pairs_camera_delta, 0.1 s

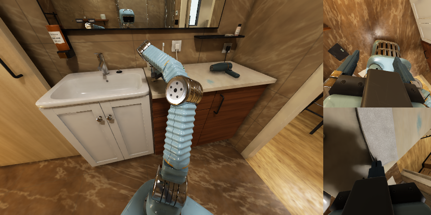R 48 -155 666, 56 56 61, 83 -38 -41, 2. L -492 229 157, 0 78 62, 52 -53 67, 94. Camera 1170, 0 -78 -63

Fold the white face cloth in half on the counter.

R: position x=+3 y=+4 z=-6 rotation rx=-0.1 ry=-0.5 rz=-1.7 grip=-2 | L: position x=+0 y=+0 z=+0 rotation rx=+0.1 ry=+0.0 rz=+0.0
